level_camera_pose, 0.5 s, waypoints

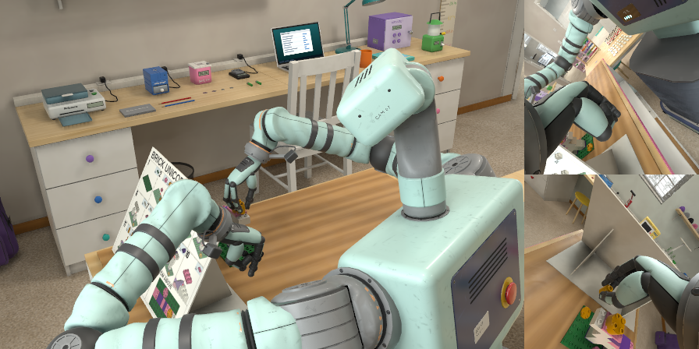R -70 606 1049, -1 100 -6, -87 -4 -50, 9, tips 13 27 104, 20 48 106, 5 50 105. L -45 586 775, 3 100 1, -84 3 -54, 0, tips 18 -37 67, 15 -40 105, 5 -37 63. Base. Camera 797, -2 45 89, 100 4 0
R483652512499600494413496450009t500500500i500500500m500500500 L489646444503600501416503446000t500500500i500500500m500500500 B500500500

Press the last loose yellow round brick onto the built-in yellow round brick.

R479649525499600494414496450000t501505499i499497499m500498500 Lt501500500i500500501
